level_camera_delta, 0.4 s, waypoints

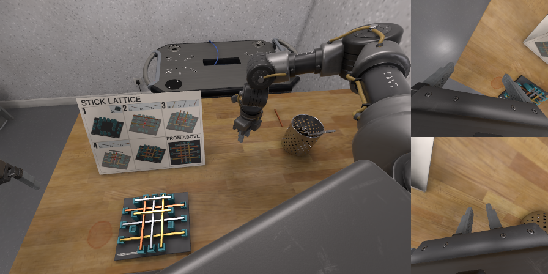R 152 584 459, 0 100 0, 70 0 71, 30. L -530 495 189, 0 100 0, 90 0 44, 110. Base. Head -26 52. Camera 670, 0 79 61, 100 0 0

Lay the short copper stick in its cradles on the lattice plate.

R614505599501545501500 B500500500
